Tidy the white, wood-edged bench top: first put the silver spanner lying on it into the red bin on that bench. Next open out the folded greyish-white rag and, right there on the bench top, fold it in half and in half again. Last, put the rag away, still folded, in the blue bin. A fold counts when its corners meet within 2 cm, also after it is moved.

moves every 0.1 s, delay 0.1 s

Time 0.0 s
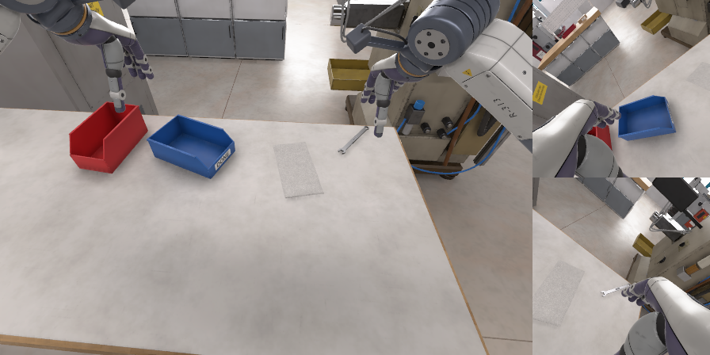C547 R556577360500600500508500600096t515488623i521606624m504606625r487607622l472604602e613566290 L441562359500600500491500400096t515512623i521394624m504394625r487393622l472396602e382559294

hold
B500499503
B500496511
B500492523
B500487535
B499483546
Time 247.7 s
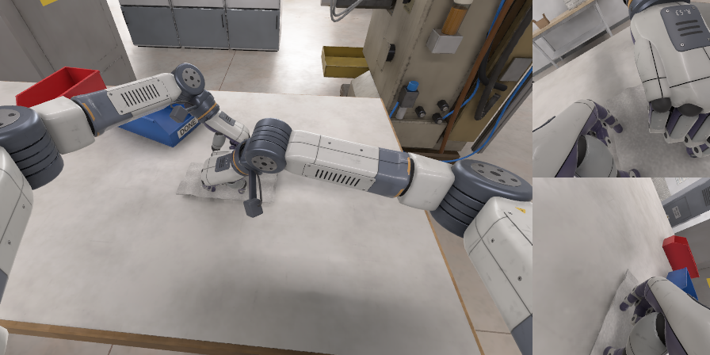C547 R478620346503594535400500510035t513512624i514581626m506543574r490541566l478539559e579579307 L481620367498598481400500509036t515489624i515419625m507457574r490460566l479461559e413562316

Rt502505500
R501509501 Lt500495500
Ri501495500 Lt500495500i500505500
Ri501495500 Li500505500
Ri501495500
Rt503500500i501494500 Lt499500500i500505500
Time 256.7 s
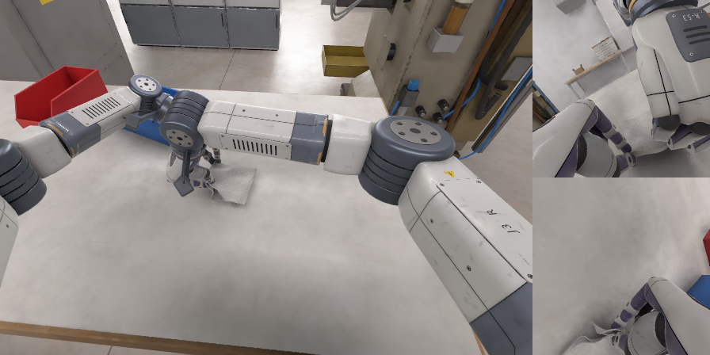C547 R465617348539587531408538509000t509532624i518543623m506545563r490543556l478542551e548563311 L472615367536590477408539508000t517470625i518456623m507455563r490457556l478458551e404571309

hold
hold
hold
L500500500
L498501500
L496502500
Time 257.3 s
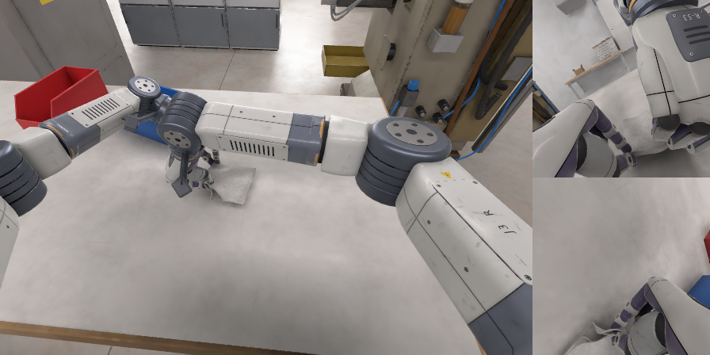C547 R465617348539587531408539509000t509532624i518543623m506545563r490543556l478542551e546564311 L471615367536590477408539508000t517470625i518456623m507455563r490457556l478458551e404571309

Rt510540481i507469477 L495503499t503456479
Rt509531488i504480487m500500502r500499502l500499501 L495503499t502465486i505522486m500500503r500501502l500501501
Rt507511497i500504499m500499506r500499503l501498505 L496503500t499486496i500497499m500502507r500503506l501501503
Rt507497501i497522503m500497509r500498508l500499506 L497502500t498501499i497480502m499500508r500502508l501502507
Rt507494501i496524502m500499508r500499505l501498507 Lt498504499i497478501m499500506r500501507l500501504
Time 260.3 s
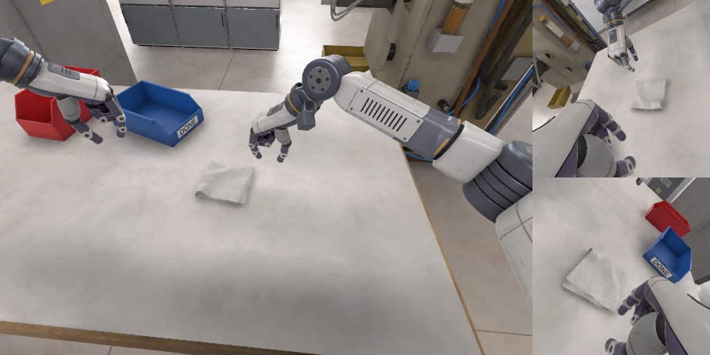C547 R504606360502600499404503527022t515521624i515572625m507543574r490541566l478539559e588570305 L426580347501600500411501454013t515473624i515433626m506456574r490459566l478461559e366549268

hold
R500500500
hold
R500501498503499499500
R500502496507498499500
R500504493513497498500
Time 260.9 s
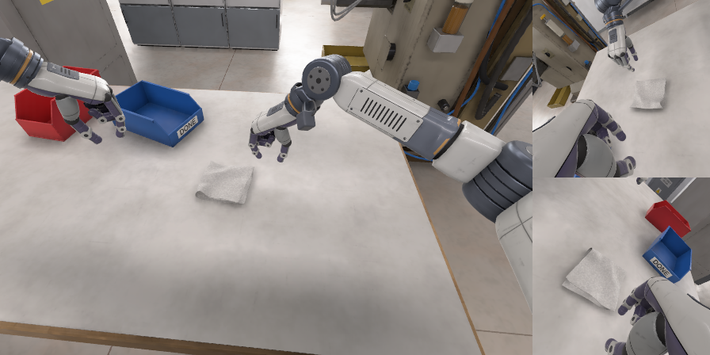C547 R504606360503600501404503526022t515521624i515572625m507543574r490541566l478539559e588570305 L426580347501600500411500454013t515473624i515433626m506456574r490459566l478461559e366549268

R500505490519497497500
R500506488522496497500e519501491
R500506487523496497500e519502490
R500507487523496496500e517505490
R499508487523495496500e514509490
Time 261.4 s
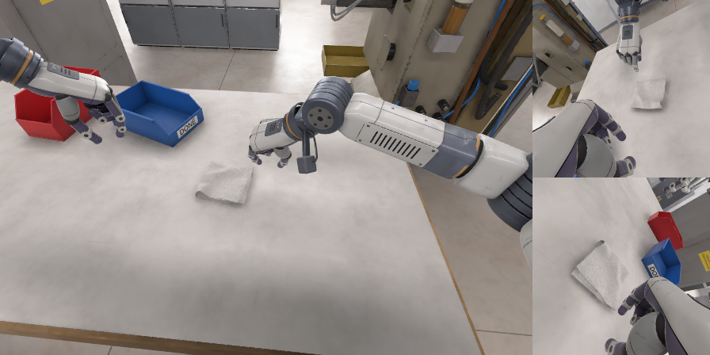C547 R504608356507594533402500521022t515521624i515572625m507543574r490541566l478539559e597571301 L426580347501600500411500454013t515473624i515433626m506456574r490459566l478461559e366549268

R499508488523495497500
R500508488523495497500
R501508488523496497500
R501506490521496497500
R500505493516497497500
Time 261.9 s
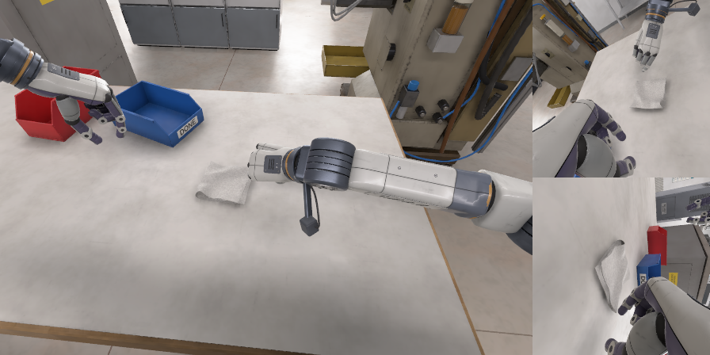C547 R504612351508572569401499512022t515521624i515572625m507543574r490541566l478539559e603579295 L426580347501600500411500454013t515473624i515433626m506456574r490459566l478461559e366549268

R500504496511498498500
hold
R500501500502500500500
hold
hold
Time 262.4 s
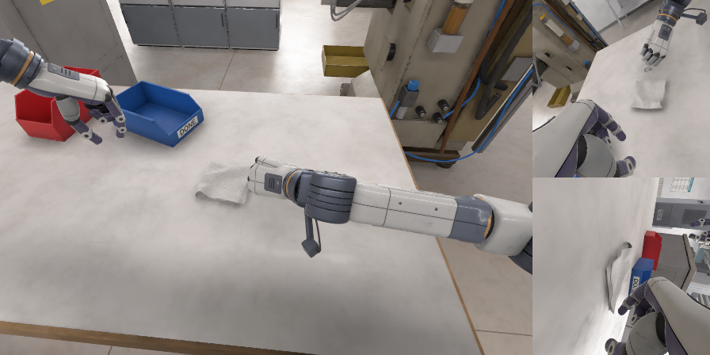C547 R504613349507558581400500509022t515521624i515572625m507543574r490541566l478539559e604585291 L426580347501600500411500454013t515473624i515433626m506456574r490459566l478461559e366549268

R498499498496500500500
R496500496491500500500
R493500493484500500500
R490501490478501500500
R489501489475501500500
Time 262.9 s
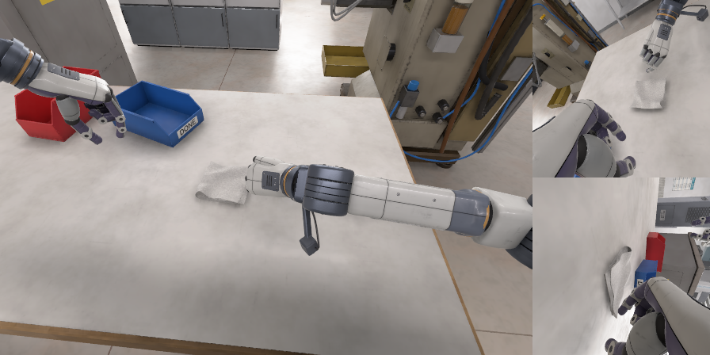C547 R502614347507568573400501509022t515521624i515572625m507543574r490541566l478539559e603581294 L426580347500600500411500454013t515473624i515433626m506456574r490459566l478461559e366549268

R488502488473501500500
R489501488473501500500
R489501489475501500500
R491501492481500500500
R494501494487500500500
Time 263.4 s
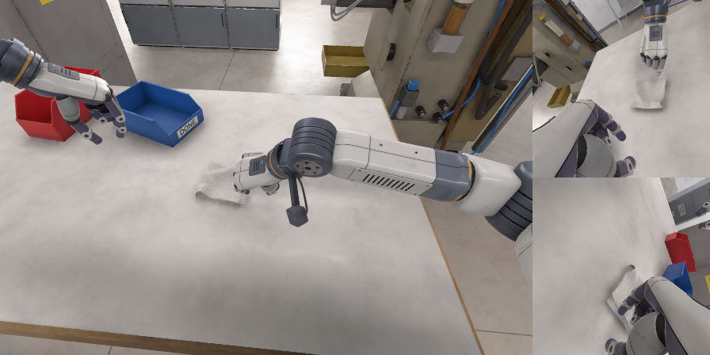C547 R496615340508593535401505509022t515521624i515572625m507543574r490541566l478539559e595574301 L426580347500600500411500454013t515473624i515433626m506456574r490459566l478461559e366549268

Re496496503
hold
R500500500
L500500500
R500501500
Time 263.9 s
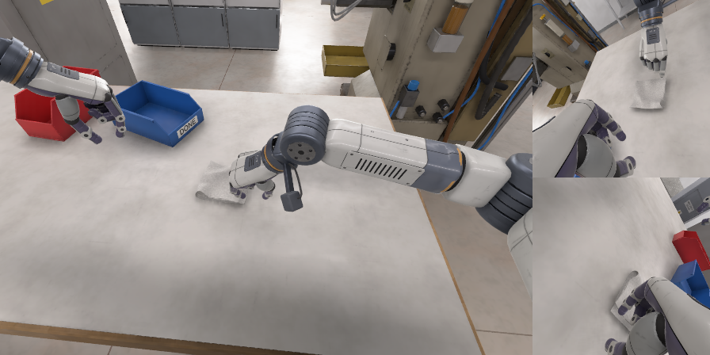C547 R495615338508597525401506509022t515521624i515572625m507543574r490541566l478539559e593573302 L426580347501600500411500454013t515473624i515433626m506456574r490459566l478461559e366549268

R500503500499500500500
R499506500
R499508500500501501500
R499509500500501501500
R500507500
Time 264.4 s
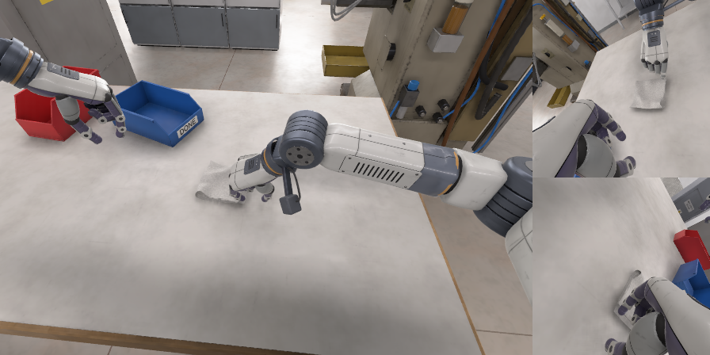C547 R494618338508597524401506510022t515521624i515572625m507543574r490541566l478539559e592574302 L426580347501600500411500454013t515473624i515433626m506456574r490459566l478461559e366549268

R500504500
R500503500
R499503501
R498503501
R497503501
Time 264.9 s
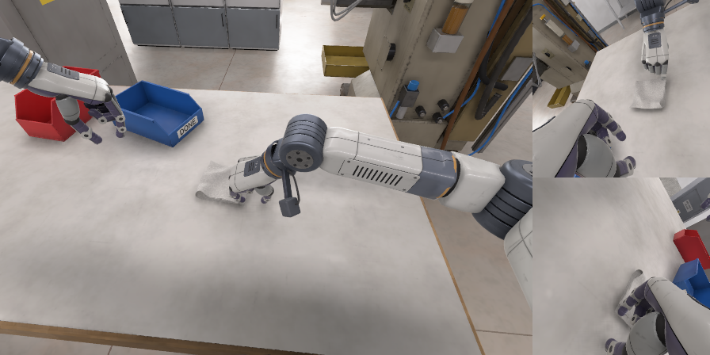C547 R494619338507597524401505510021t515521624i515571625m507543574r490541566l478539559e592575302 L426580347501600500411500454013t515473624i515433626m506456574r490459566l478461559e366549269

R496503501
Ri500503501
R498502500i500504501
hold
R500503500i500505501
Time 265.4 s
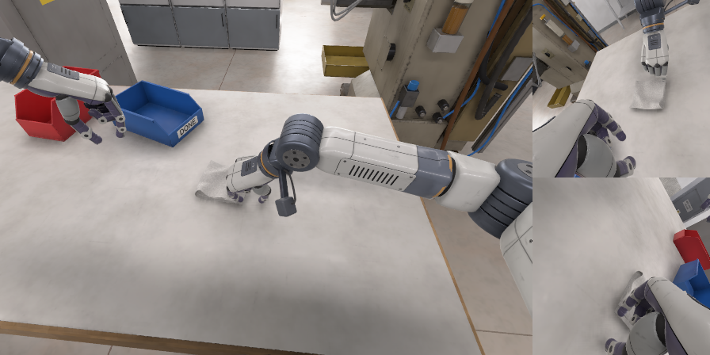C547 R492619338507597524401505510021t515521624i515570625m507543574r490541566l478539559e591575303 L426580347500600500411500454013t515473624i515433626m506456574r490459566l478461559e366549269

hold
R500502500i500505501
R500500500
R500497501
R499492501
R497485503
R492481506i500498499
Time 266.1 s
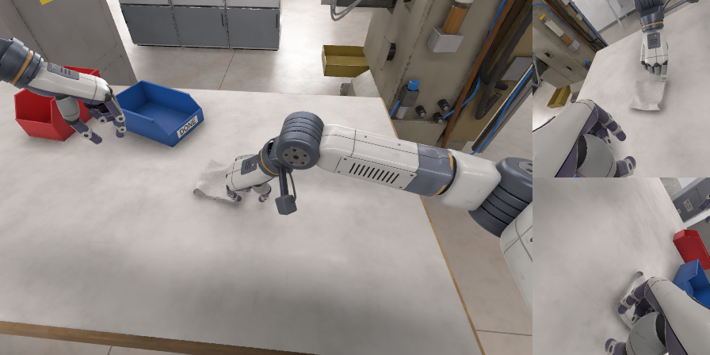C547 R492617338508597524401505510023t515521624i515575626m507543574r490541566l478539559e591575303 L426580347501600500411500454013t515473624i515433626m506456574r490459566l478461559e366549268

R487480511498500499500i500497499
R480483518494501499500
R474487523491502498500
R471493526488503498500
R470496526486503498500
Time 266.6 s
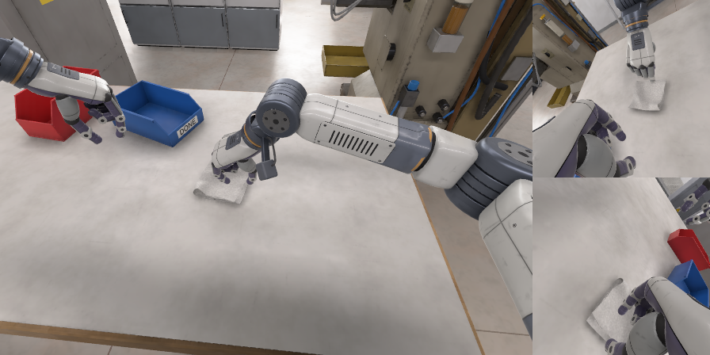C547 R485609345510598516401508511022t515521624i515573625m507543574r490541566l478539559e579569308 L426580347500600500411500454013t515473624i515433626m506456574r490459566l478461559e366549268

R476500520488502498500
R484500513492502499500
R493500507
hold
R501500500500500500500
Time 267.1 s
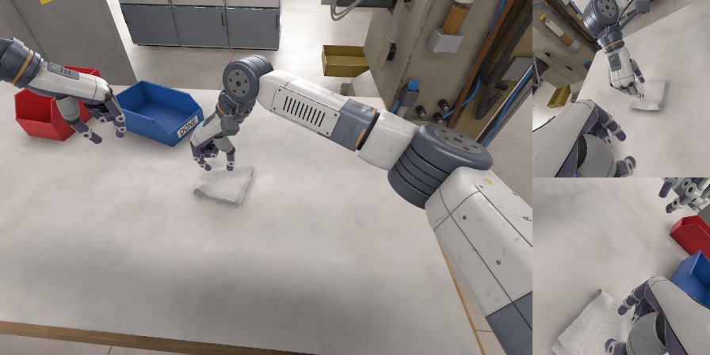C547 R474608353512599498402512512022t515521624i515573625m507543574r490541566l478539559e561567311 L426580347501600500411500454013t515473624i515433626m506456574r490459566l478461559e367549268

hold
hold
R496502502501501500500
R492504503501502501500t501505499i501495499m500500499r500500499
R486508504501503502500t501500500i499500500m500501500r500499500e490501500
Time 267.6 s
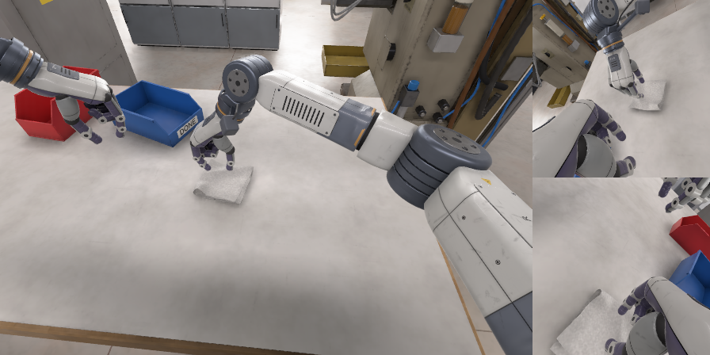C547 R474608354512599498402512513022t515521624i515573625m507543574r490541566l478539559e560567311 L426580347501600500411500454013t515473624i515433626m506456574r490459566l478461559e366549268

R481510505501505503500t500506499i500495499m500500499r500500499e489498500
R480512506501506504500t500499500i500501500m500500501r500500501e488496501
R481513505501505504500t500505499i501495499m500500499r500500499l501500499e490496500
R487513504501503503500t500497501i500502501m500500501r500500501l501500500e493497500
R492513502501502502500e496499500
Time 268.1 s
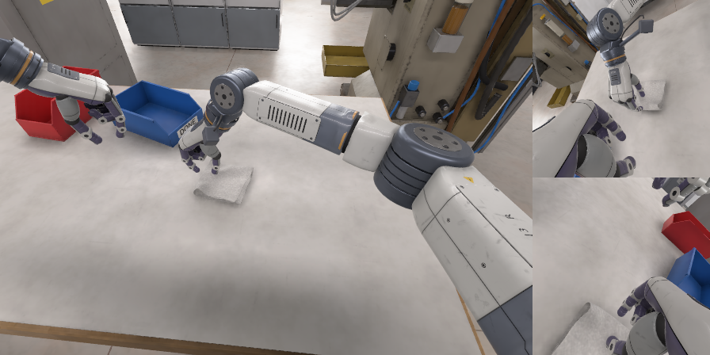C547 R465614356507600499402507521016t515525624i516569624m507543574r490540566l479539559e554566311 L426580347501600500411500454013t515473624i515433626m506456574r490459566l478461559e366549268

R496511501i499503501l500500501
R499509500t500499500
R500506500
R501504500
hold
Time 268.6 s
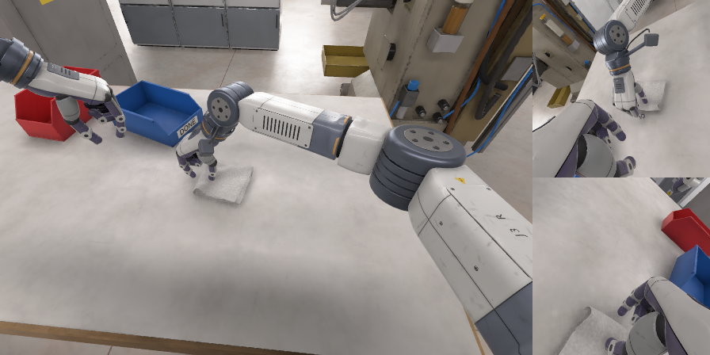C547 R462619357505600499403505523020t515522624i515571626m507543574r490540567l479539560e553567311 L426580347501600500411500454013t515473624i515433626m506456574r490459566l478461559e366549268

hold
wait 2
R501500500t500503500i500496500r500500499
R503500500t501508499i501492499m500500498r500500498l500500498
R503500499t500503500i500496500m499500500r500500499l500500499
R503500499t500508498i501491498m500500498r500500498l500500498
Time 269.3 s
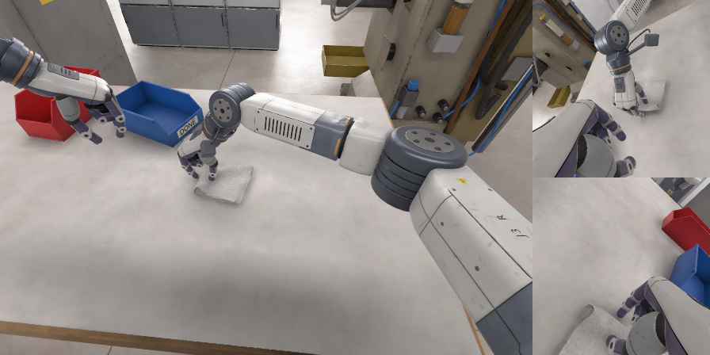C547 R463619357505600500403505523012t516527624i516566625m507543573r490540565l479539559e554567311 L426580347501600500411500454013t515473624i515433626m506456574r490459566l478461559e366549268

R503500499t499500500i500498500m500500501r500500501l500500501
R503500499t501506499i501493498m500500499r500500499l500500499
R503500499t500498501i499501501m500500502r500500501l500500501
R503500500t501507499i501493498m500500499r500500499l501500499
R503500500t501514496i502486495m500500497r500500497l501501498
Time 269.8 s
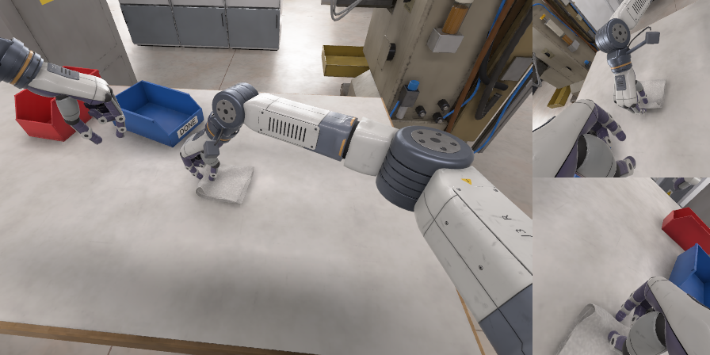C547 R465619356505600500403505523007t515531624i516562625m506543573r490540565l478539559e556567311 L426580347501600500411500454013t515473624i515433626m506456574r490459566l478461559e366549268

R503500499t502519494i503482493
Rm500500497r500500497l501500498
R502501500i502489496m500500497r500500497l500500498
R502501500m500500497l500500498
Rt501514495i502488496m500500497r500500497l500500498
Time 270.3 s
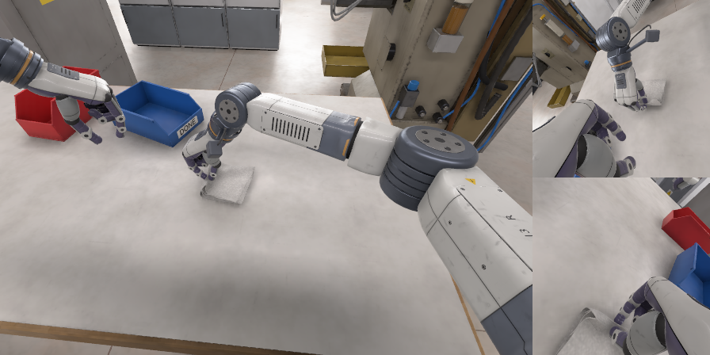C547 R466619356505600500403505523000t516537622i517553622m507543568r490540561l479540555e557567311 L426580347501600500411500454013t515473624i515433626m506456574r490459566l478461559e366549268

Rt501515494i502487495m500500497l500501498
R501502500m500500497r500501497l500501498
Rt502516494l500501498
R501502500m500501498
Ri502487494r499501499l500501499
R501502500t501517494m500501499
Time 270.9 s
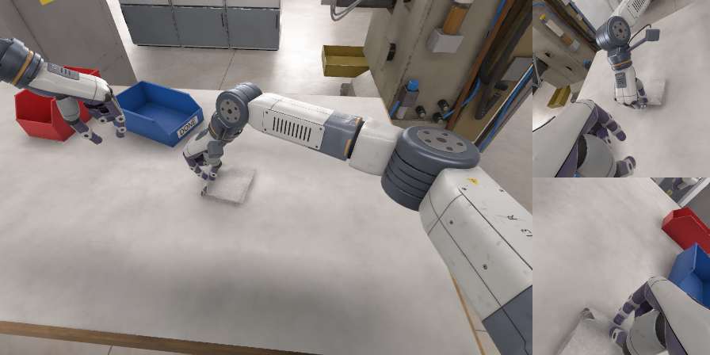C547 R466618356505600500403505523000t516537623i518553623m507544564r490541557l478541552e558567311 L426580347501600500411500454013t515473624i515433626m506456574r490459566l478461559e366549268

Rm500501499r499502499
hold
Ri501486494
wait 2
R501499500 L501500499
R502496500 L501500498
R503490500 L502499497500499501500
R503483499i501486494 L503498495
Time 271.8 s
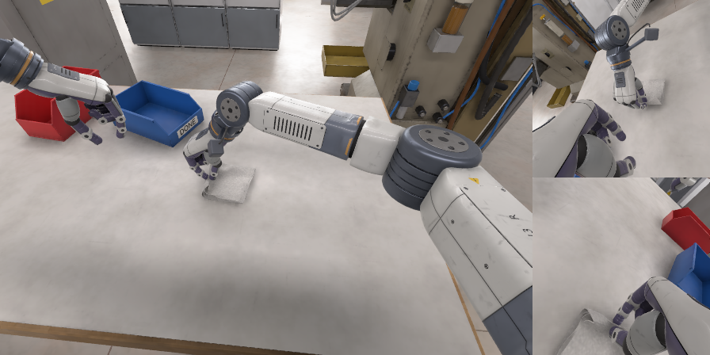C547 R467618356505600499403505523000t516537623i518553623m507545563r490543556l478542551e558567311 L426580347501600500411500454013t515473624i515433626m506456574r490459566l478461559e366549268

R506477499 L505497491500497500500
R509473498 L506497489500494499500
R512471497t502518493i503486494 L507497488500491500500
R513469497e513480501 L508497487500490500500
R513469499499501499500 L509496485500489500500
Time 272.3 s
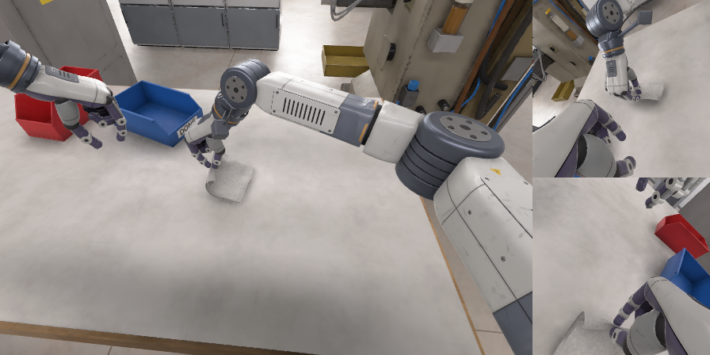C547 R470606355505600500403505523000t516537623i517552623m507545562r490543556l478542551e563562312 L429579342500600500415500447013t515473624i515433626m506456574r490459566l478461559e365549265

R512469502499502498500i500485493 L509496484500489500500
R510469506498504496500 L509496484500489500500
R508470511497506494500 L510496483500489500500
R506471513497508493500i495487494 L511496482500489500500
R505474513498508493500 L510496483500490500500
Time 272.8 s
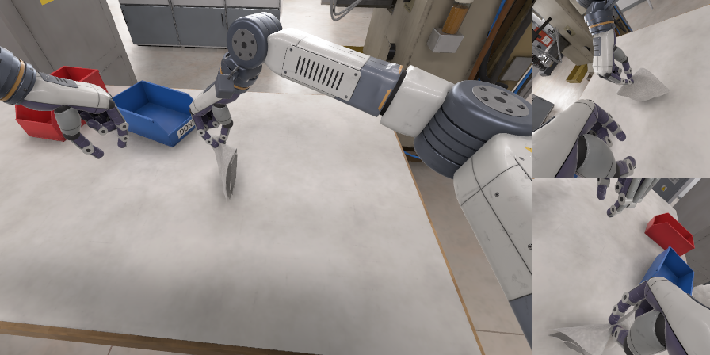C547 R476590357510599497405511528000t514540622i525550623m507545562r490543556l478542551e564551312 L433576334500600500427500431013t515473624i515433626m506456574r490459566l478461559e363550259

R504479510498506494500 L507496487500492500500
R503486507499504496500t507515495i499485493 L505498492500494500500
R501494504t507515495 L502499496
R501498502500500499500 L501500499
Rt509516495
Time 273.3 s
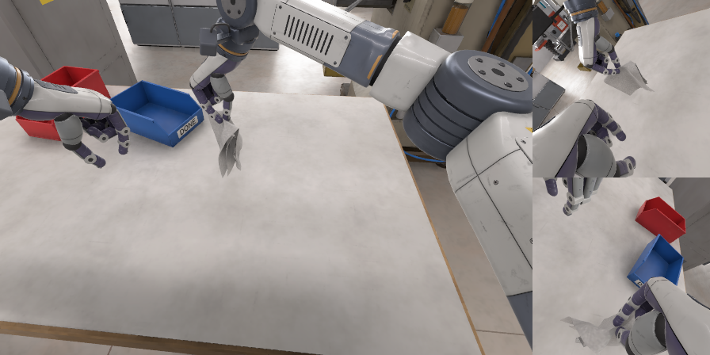C547 R479580362518598492409520537000t507540622i517552624m507545562r490543556l478542551e558543311 L437575328500600500437500422013t515473624i515433626m506456574r490459566l478461559e363550257

Ri503483492
hold
Rt509516494
hold
hold
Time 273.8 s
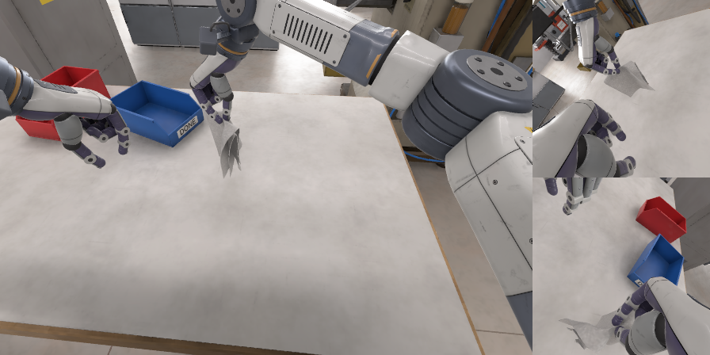C547 R479580362519598492409520536000t509541622i519552624m507545562r490543556l478542551e557543311 L437575328500600500437500423013t515473624i515433626m506456574r490459566l478461559e363550257

hold
hold
hold
hold
hold
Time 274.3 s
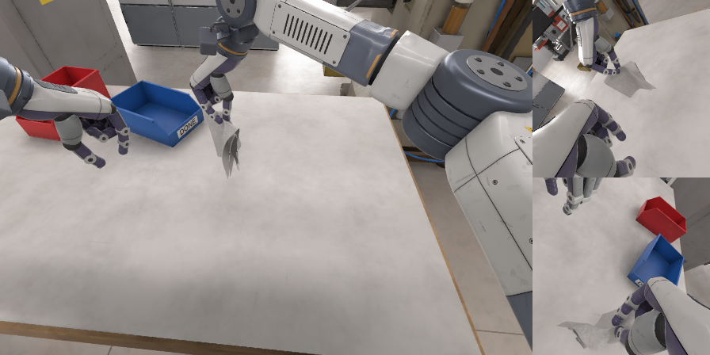C547 R479580362519598492409520536000t509541622i519552624m507545562r490543556l478542551e557543311 L437575328500600500437500423013t515473624i515433626m506456574r490459566l478461559e363550257

hold
hold
hold
hold
hold
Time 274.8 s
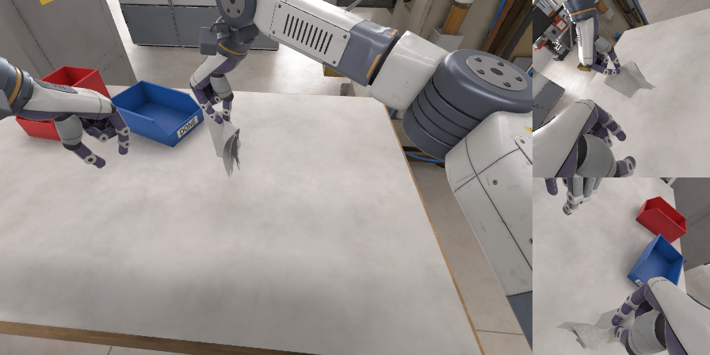C547 R479580362519598492409520536000t509541622i519552624m507545562r490543556l478542551e557543311 L437575328500600500437500423013t515473624i515433626m506456574r490459566l478461559e363550257

hold
hold
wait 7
R501500501
B500501500
R503500500500501500500 B500502501
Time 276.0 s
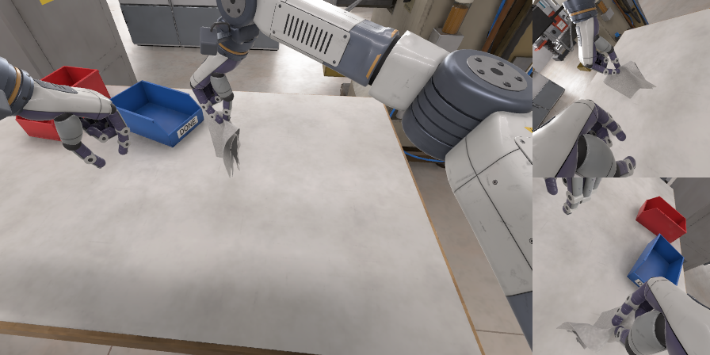C547 R479580362519598492409520536000t509541622i519552624m507545562r490543556l478542551e557543311 L437575328500600500437500423013t515473624i515433626m506456574r490459566l478461559e363550257

R504500500 B500502502
R504500500 B500503502
R506500500 B500504502
R507500500 B500504502
R507500500500501500500 B500505503
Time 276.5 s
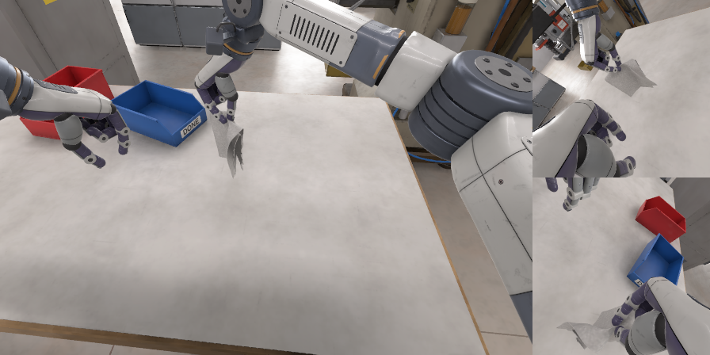C547 R481580362519598492409520537000t509541622i519552624m507545562r490543556l478542551e560543311 L437575328500600500437500423013t515473624i515433626m506456574r490459566l478461559e363550257

R509500500 B500505503
R510500500e509497500 B500506504
R511500500 B500507504
R512499500500501500500 B500508504
R512500500 B500508504
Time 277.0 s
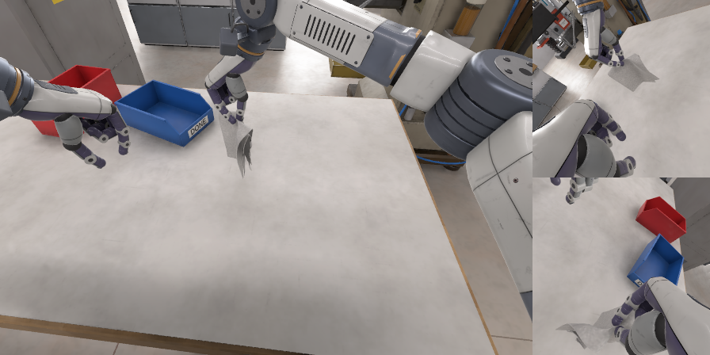C547 R487581362518598492410520538000t509541622i519552624m507545562r490543556l478542551e565543311 L437575328500600500437500423013t515473624i515433626m506456574r490459566l478461559e363550257

R513500499500501500500 B500508505
R516500499500501500500 B500509506
R516500499500501500500 B501510506
R516500499499502500500 B501511506
R517501500 B500511506
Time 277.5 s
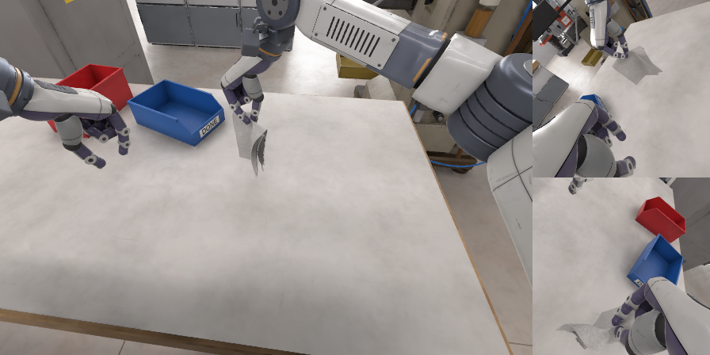C547 R494580361518598492410520540000t509541622i519552624m507545562r490543556l478542551e572544310 L437575328500600500437500423013t515473624i515433626m506456574r490459566l478461559e363550257

R518500498500501500500 B500511507
R519499498500501500500 B501511507
R520499498500502500500e518497495 B501512507
R521500499 B501513507
R521500498500502500500 B501514508
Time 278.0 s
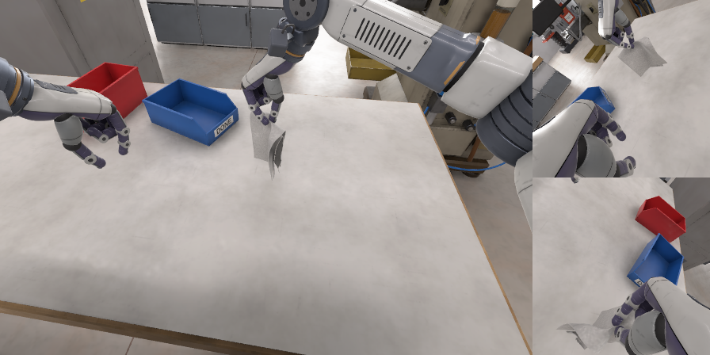C547 R504580360518598491412520542000t509541622i519552624m507545562r490543556l478542551e581544308 L437575328500600500437500423013t515473624i515433626m506456574r490459566l478461559e363550257

R521500497 B501514508
R523500497500502499500 B501515508
R524500497 B501515509
R524500497500502500500 B501515509
R523500496 B502515509
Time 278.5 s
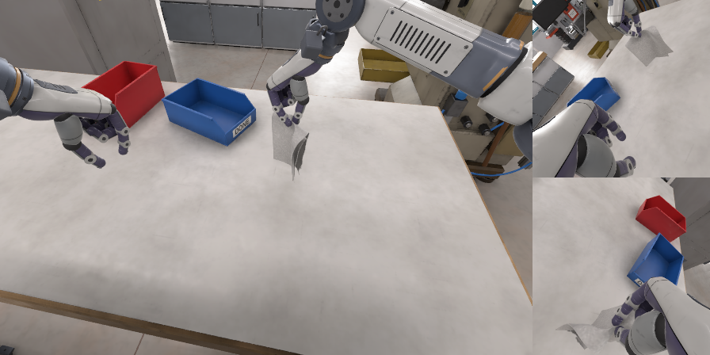C547 R516580359518598490413520545000t509541622i519552624m507545562r490543556l478542551e591545304 L437575328500600500437500423013t515473624i515433626m506456574r490459566l478461559e363550257

R525500495500502500500 B502516509
R526500496e522499488 B502516509
R525500495500502500500 B502516509
R526499494500502500500 B502517510
R526500494499502500500 B502517510
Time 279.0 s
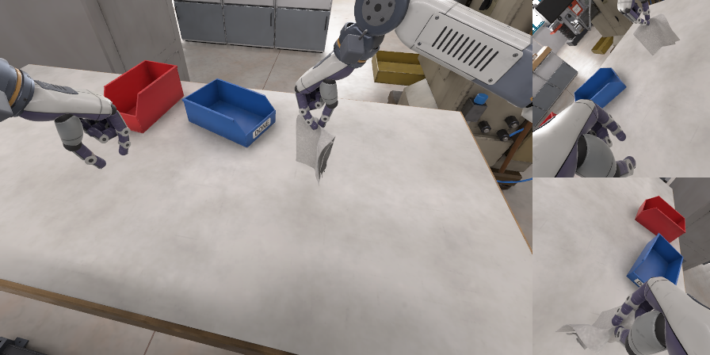C547 R529581356517598490414520548000t509541622i519552624m507545562r490543556l478542551e602546299 L437575328500600500437500423013t515473624i515433626m506456574r490459566l478461559e364550257

R526500494499502500500 B502517510
R527501494500502500500 B503517510
R528500493500502500500 B503517510
R527500493500502500500 B503517510
R527500491500502500500e519499483 B503518510
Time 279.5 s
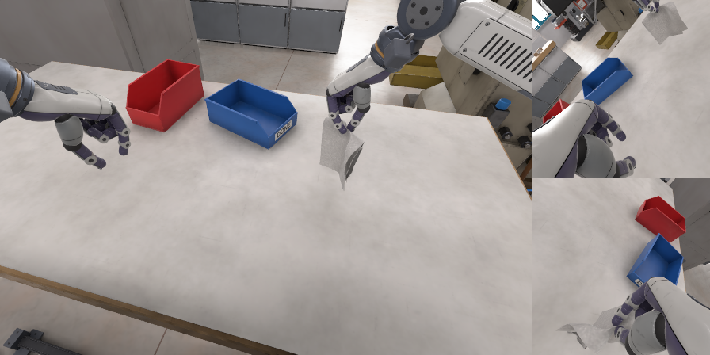C547 R543581353517598489416520551000t509541622i519552624m507545562r490543556l478542551e613548292 L437575328500600500437500423013t515473624i515433626m506456574r490459566l478461559e364550257

R527500492500502500500 B503518511
R527499492500502499500 B503518511
R527500491499502499500 B504518510
R528500491499502500500 B504518510
R527500491500502500500 B504518510
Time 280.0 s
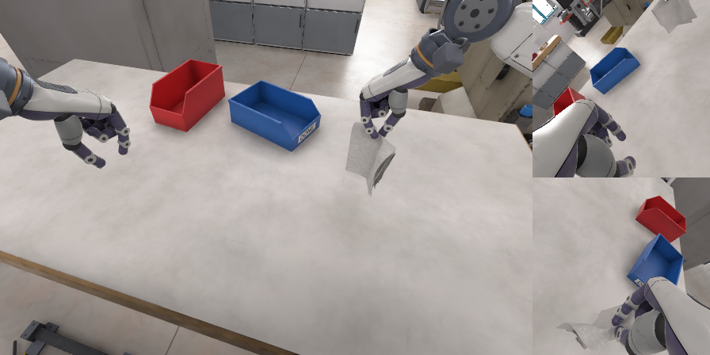C547 R558580348517598488418520554000t509541622i519552624m507545562r490543556l478542551e622548283 L437575328500600500437500423013t515473624i515433626m506456574r490459566l478461559e364550257

R527500489500502500500 B504517511
R527500489500502500500 B504518511
R527500489500502500500 B504518511
R526500490500503500500 B504517510
R526500490e512499480 B504517510
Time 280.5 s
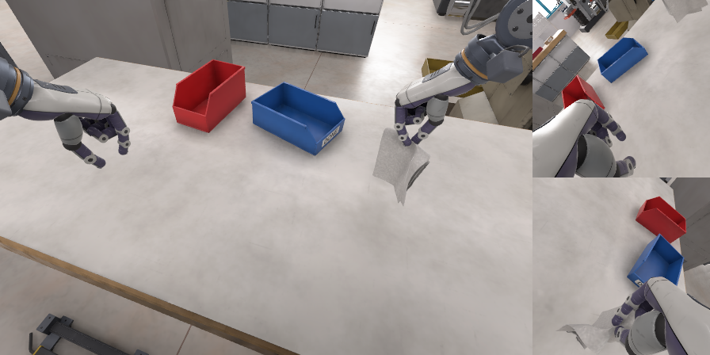C547 R572580342516598488420520557000t509541622i519552624m507545562r490543556l478542551e630550272 L437575328500600500437500423013t515473624i515433626m506456574r490459566l478461559e364550257

R526500489500502500500 B505517510
R526499488500502500500 B505517510
R525500488499502500500 B504517510
R524500488499502500500 B504516510
R524500487500502500500 B505516510
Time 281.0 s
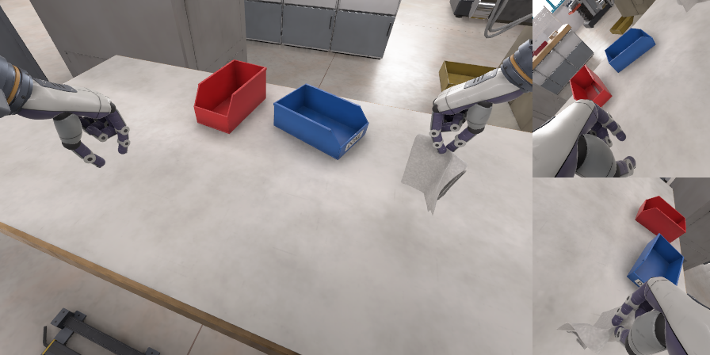C547 R585580336515598487423520560000t509541622i519552624m507545562r490543556l478542551e636550262 L437575328500600500437500423013t515473624i515433626m506456574r490459566l478461559e364550257

R523500488500502500500 B505516509
R523500489500502499500 B505516509
R522500488500502499500 B505515509
R521500488500502500500 B505515509
R521500488 B504514509
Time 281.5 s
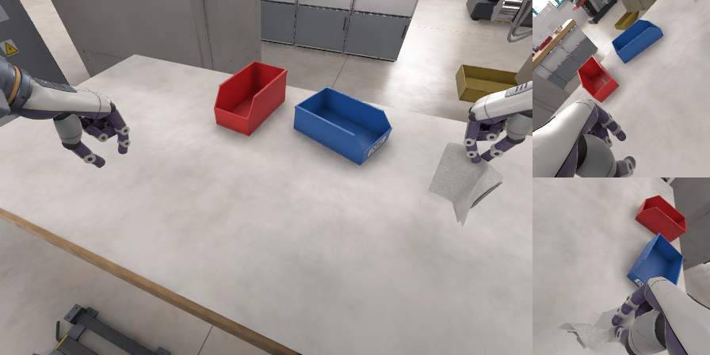C547 R597580330515598487425520563000t509541622i519552624m507545562r490543556l478542551e640551251 L437575328500600500437500423013t515473624i515433626m506456574r490459566l478461559e364550257

R521500488500502500500 B505514509
R520500488 B505513508
R519500489500502500500 B505513508
R517500489 B504513508
R517500489500501500500 B504512507
